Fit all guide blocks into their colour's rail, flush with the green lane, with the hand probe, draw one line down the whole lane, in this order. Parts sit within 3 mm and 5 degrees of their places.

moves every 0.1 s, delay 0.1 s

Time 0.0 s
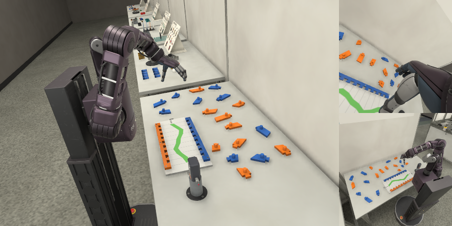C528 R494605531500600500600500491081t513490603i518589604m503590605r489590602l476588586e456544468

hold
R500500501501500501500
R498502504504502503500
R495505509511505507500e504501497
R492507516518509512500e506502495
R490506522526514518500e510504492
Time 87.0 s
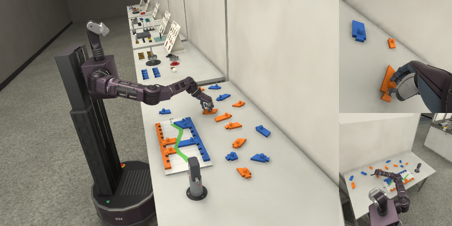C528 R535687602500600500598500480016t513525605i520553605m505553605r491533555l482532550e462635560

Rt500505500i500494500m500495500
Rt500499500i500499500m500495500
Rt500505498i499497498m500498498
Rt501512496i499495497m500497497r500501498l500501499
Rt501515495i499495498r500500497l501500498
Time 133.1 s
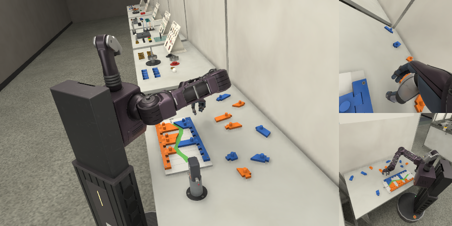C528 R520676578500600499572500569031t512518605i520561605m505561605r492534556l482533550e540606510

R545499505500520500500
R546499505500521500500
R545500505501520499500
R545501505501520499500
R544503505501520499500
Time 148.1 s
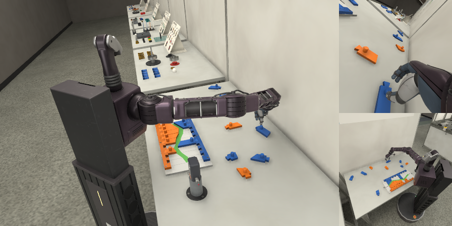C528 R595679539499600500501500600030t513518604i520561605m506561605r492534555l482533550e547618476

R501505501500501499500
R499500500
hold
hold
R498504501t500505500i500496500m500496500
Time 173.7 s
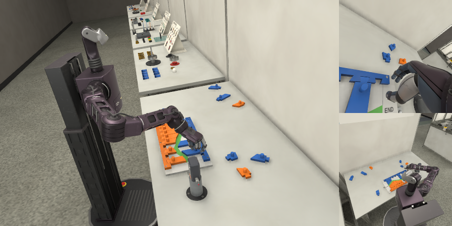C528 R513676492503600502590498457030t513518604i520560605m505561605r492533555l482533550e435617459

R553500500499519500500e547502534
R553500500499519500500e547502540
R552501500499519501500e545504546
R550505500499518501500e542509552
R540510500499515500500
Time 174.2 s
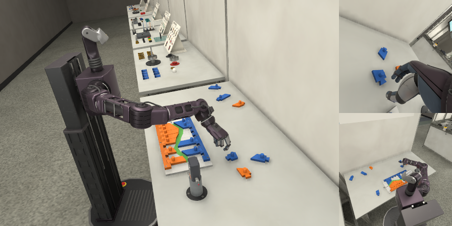C528 R540676492500600501571501430030t513518604i520560605m505561605r492533555l482533550e459618478

R525516500499510500500
R511515499
R503509499
R500502500
hold
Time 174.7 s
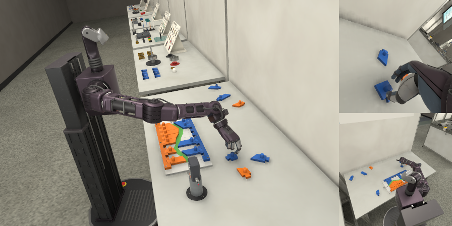C528 R549682492499600500562501422030t513518604i520560605m505561605r492533555l482533550e469624495

hold
R499505501t500505500i500496500m500495500
R499509501500500499500
R499512501i500495500m500495500
R499511501t500504500i500495500m500495500
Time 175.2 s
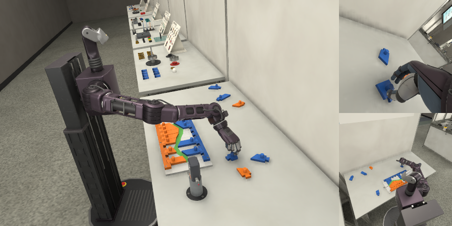C528 R549684492500600500563500422022t513522604i520557605m505556605r492533555l482533550e469625495

R499507502i500495500m500495500
Rt500504500i500495500m500495500
Rt500504500i500495500m500495500
Rt500504500i500495500m500495500
Rt500499500i500495500m500500499
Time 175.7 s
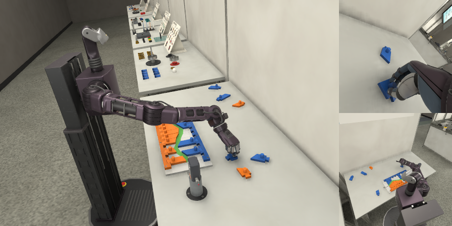C528 R549687492500600500563500422011t513526605i520549605m505550606r492533555l482533550e469627496

Rt500503499i499499500m500498499
Rt501509497i499498498m500496498r500501499l500500499
Rt501514496i499496498m500494498r500500497l501500498
Rt501511497i499496498
R499497500r500500498l501500498
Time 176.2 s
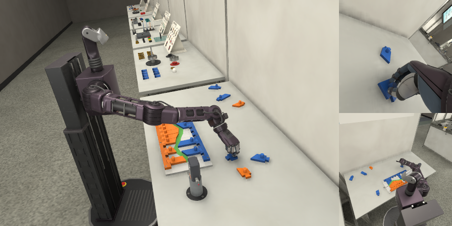C528 R549687492500600500563500422009t513527604i520548605m505550605r492534553l482533548e469627495

R499487500r500500498l500500498
R499477501r500500498l500500498
R499472501
R499474501t500511497i499495499r500500498l500501498
R500483501r500500498
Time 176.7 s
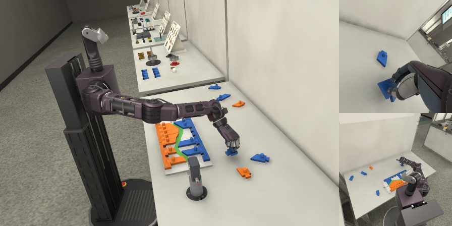C528 R549679492500600500563500422009t513527604i520548605m505550606r492533551l482533546e469623493

Rm499493497r500501498l500501498
Ri499495498
R499499501t501512496r500501499l500501499
Rr500501499
Rl501499501
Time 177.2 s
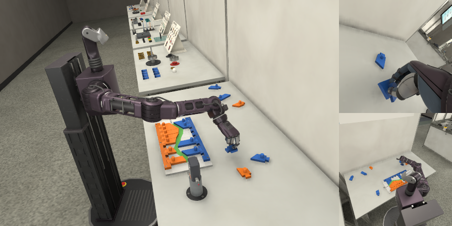C528 R549676492500600500563500422008t513528604i520548605m505549606r492534548l482534543e469621493

Rl501499501
hold
Rl501499501
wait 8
R498499501
hold
hold
hold
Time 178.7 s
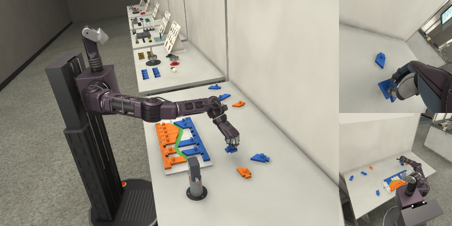C528 R549676492500600500563500422008t513528604i520548605m505549606r492535548l483533545e469621492

R497493505500495500500
R493488509500490500500e493489486
R490489512500485500500
R488495515500481500500
R489499516500480500500
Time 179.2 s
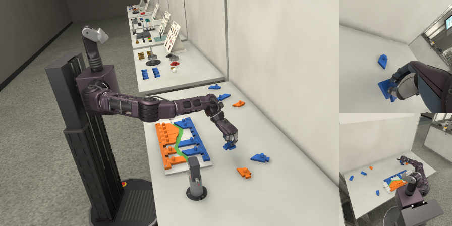C528 R547673495500600500572500430008t513528604i520548605m505549606r492535548l483533545e466618488

R489499516500480500500
R488499517500479500500
R488499517500479500500
R488499516500480500500
R488499516501480500500e491497489
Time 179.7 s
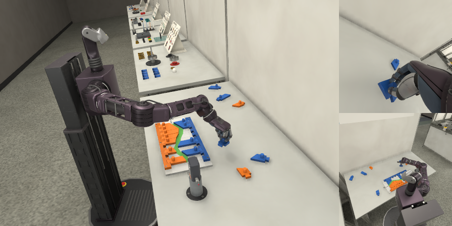C528 R541673503501600500592499460008t513528604i520548605m505549606r492535548l483533545e460618480

R488499516501479500500
R488499516501480500500
R488500516500480500500
R488499516500480500500
R489499516500480500500
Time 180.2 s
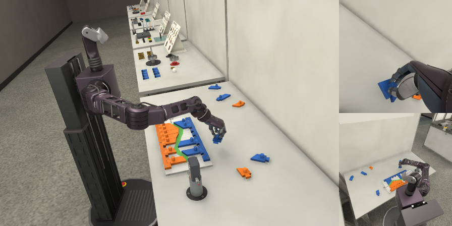C528 R536673510501600501600499491008t513528604i520548605m505549606r492535548l483533545e456617474

R489499516501480500500
R488499516501479500500
R488499516500479500500
R488499516500480500500e497497497
R489499516500480500500
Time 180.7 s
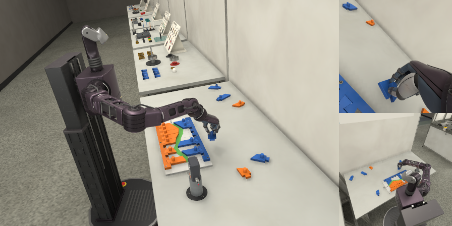C528 R530673518501600501595499531008t513528604i520548605m505549606r492535548l483533545e453618472

R489499516500480500500
R488499516500480500500
R488500517501480500500
R488500516501480500500
R488499516500479500500
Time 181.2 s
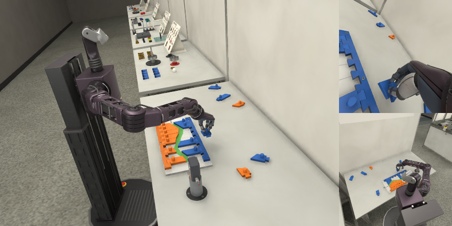C528 R524673526501600501579499561008t513528604i520548605m505549606r492535548l483533545e453618472

R488499516500479500500
R488499517500479500500
R489500516500480500500
R488500516500480500500
R488500516500480501500e508503508
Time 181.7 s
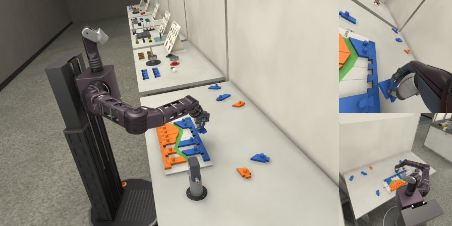C528 R518673533500600502552499586008t513528604i520548605m505549606r492535548l483533545e455621473

R488499516500479501500e507503508
R489499516500479500500e508503509
R489499516500480500500e507505509
R488500517500480500500e509505511
R488499517500480500500e510502512
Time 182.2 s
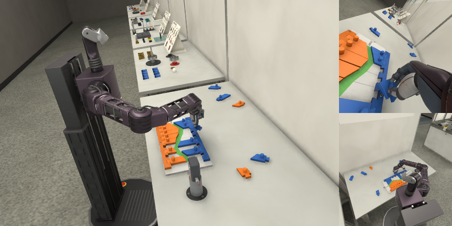C528 R513673541499600502518499598008t513528604i520548605m505549606r492535548l483533545e458623478

R488499516500480500500
R488499516500480500500
R488500516500480501500
R489500516500480501500
R489500516500480500500e511498516
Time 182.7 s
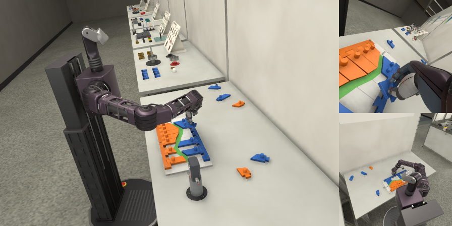C528 R507673549499600502483498598008t513528604i520548605m505549606r492535548l483533545e463624484

R488501516500480500500e511493516
R489504515500481500500e511491516
R492512511500487500500e508497513
R495518507500493500500e505503509
R498514503500497500500
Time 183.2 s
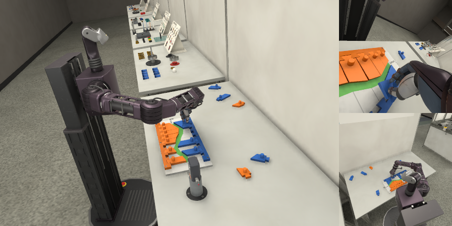C528 R502674555498600501454498589008t513528604i520548605m505549606r492535548l483533545e468623492

hold
R499500501
hold
hold
R499503501499500499500
R499506501499499498500
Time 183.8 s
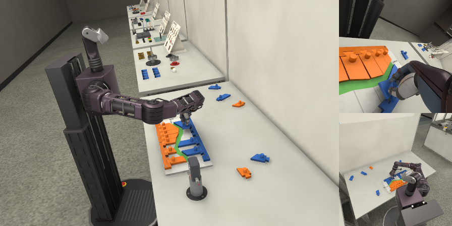C528 R501679556498600501450498586008t513528604i520548605m505549606r492535548l483533545e469624493

R499507501
R499506501
R500505501
R500505501
R499506501
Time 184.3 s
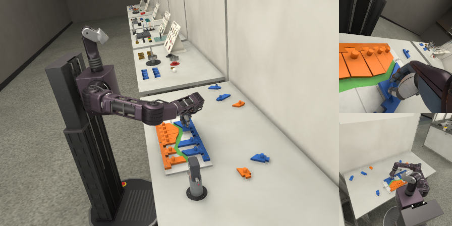C528 R501682556499600501449499586008t513528604i520548605m505549606r492535548l483533545e469625494

R499507501
hold
R499501501500500500500
R499500501
hold
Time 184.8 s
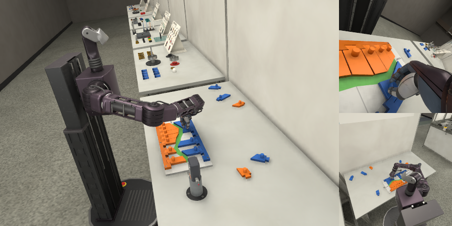C528 R501684556499600501449499586008t513528604i520548605m505549606r492535548l483533545e468627494

hold
Rt500506498i499498499m500497498
Rt500499500i500499500m500499500
Rt500498500i500502500m500502500
Rt500496500i500504500m500504500
Rt500490500i500512500m500512500r500500501l500500501
Rt500492500i500511500r500499503l500500503
Rt500496500l500500502
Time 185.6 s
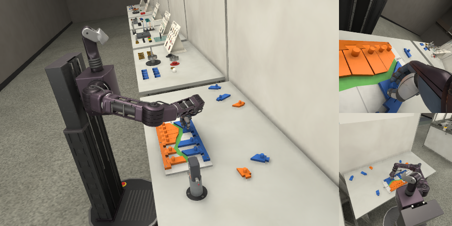C528 R501685556499600501449499586019t513522604i520554605m505555605r492535548l483533545e468627494

Ri500502500m501506500r500499505
Rm501506500l500500501
Rr499501503
Rm500505501r500500502l500500501
Rl500500502
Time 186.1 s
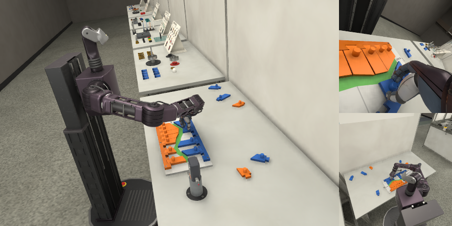C528 R501685556499600501449499586030t513518604i520560605m506560604r492533554l482533547e468627494

R499492504r500500501
R498479506m499503501
R492474517m499500501
R483480532m500497500e506486508
R477489546500501500500e509490516
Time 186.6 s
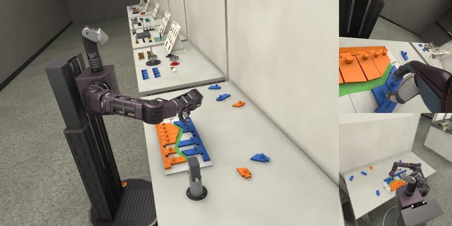C528 R499677560499600501449499586031t513518604i520560605m505563606r492534556l482532550e469624494

R475495551e510494521
R475499551500501500500e511498526
R475500550500501500500e510497527
R475500551
R475499551500501499500
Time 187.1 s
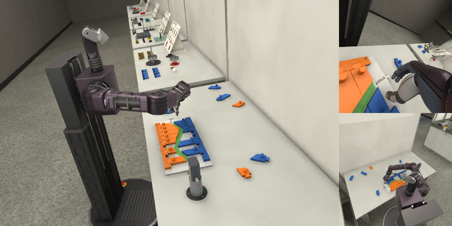C528 R487676584499600500450500587030t513518604i520560605m506561605r492534556l482532550e474621505

R475500551
R475500550500501500500
R476501549
R476504548501501500500e501509539
R480510539501501499500e498520531
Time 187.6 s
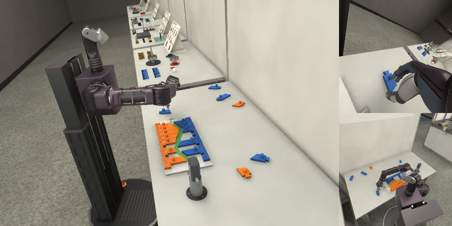C528 R474676610499600499451500587030t513518604i520560605m506561605r492534556l482532550e477620525

R487516526e496527521
R494515512e496522509
R497508504
hold
hold
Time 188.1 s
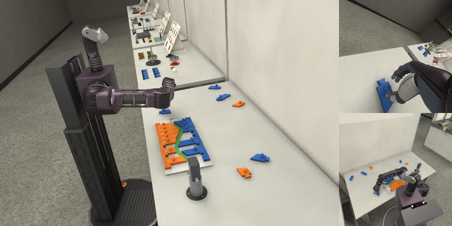C528 R469682619500600500452500588030t513518604i520560605m506561605r492534556l482532550e476629535

hold
hold
hold
R500500499
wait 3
R500505500t500505500i500495500m500495500
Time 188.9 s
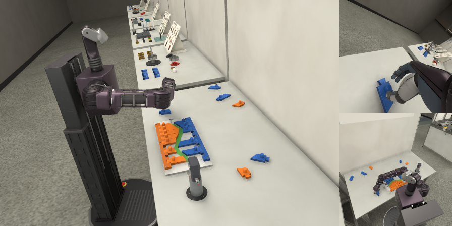C528 R469682619500600500452500588030t513518604i520560605m506561605r492534556l482532550e476629534

R500511500499500500500e498511502
R500513500i500495500m500494500e496517500
R499511501t500504500i500495500m500494500e496516501
R499507501t500504500i500495500m500494500e498507500
Rt500504500i500494500m500494500e499503500
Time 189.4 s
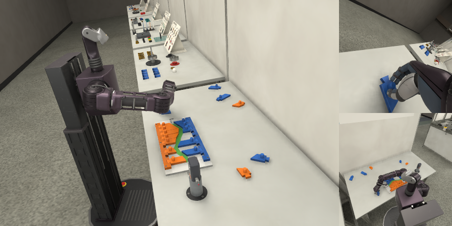C528 R469687619500600499452500588016t513524604i520553605m506553606r492534556l482532550e475635534

R500500500t500504500i500494500m500494500
Rt499500500i500494500m500499500
Rt500501500i499496500m500498499
Rt500507498i499498499m499496498r500500499
Rt501513496i499497498m499494497r500500497l500501498
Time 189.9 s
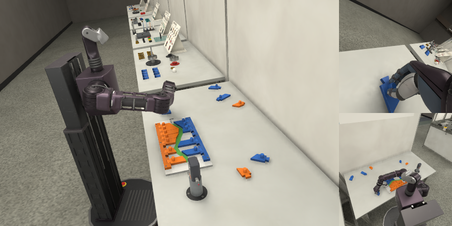C528 R470687619500600499452500588011t513525605i520547606m506549606r492534556l482532550e474635535

Rl501500498
Rt501511497i499495498m500494498l501500498
R499498501r500500498l501500498
R499488501r500500498e500500499
R499477500e501497498
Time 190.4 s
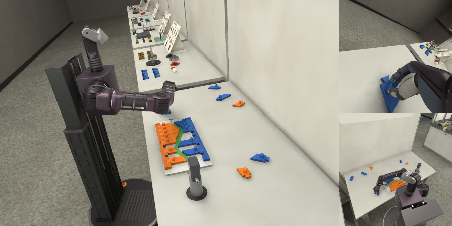C528 R470686619500600499452501588009t513527604i520548605m505549606r492534552l483533547e474635535

R499473500t501511497i498494498m500493497r500500498l500500498
R499475500r500500498
R499484501r500500498l500500498
Rt500512496r500501498l500501499
Rt500511497i499495498m499494497l500501499
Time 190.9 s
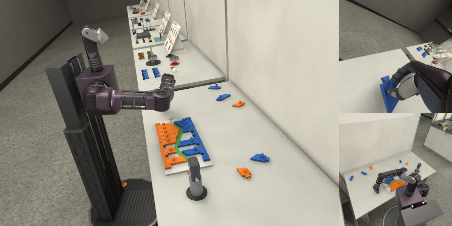C528 R469676619500600499452501588009t513526605i520548605m506548606r492534549l482533544e475632534

R500500500
Rr499501499l500501499
Rm500495498l501499501
hold
hold
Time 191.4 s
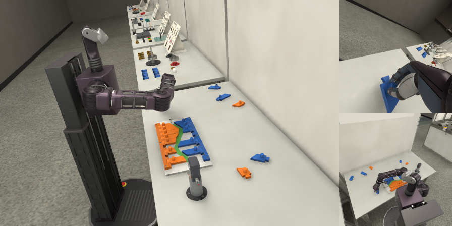C528 R470676619500600499452501588009t513526605i520548605m505548606r491535548l482534544e475632534

Rl501499501
hold
Rl501499501
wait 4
R501494493500506500500
R504489484500511500500
R507490476501516500500
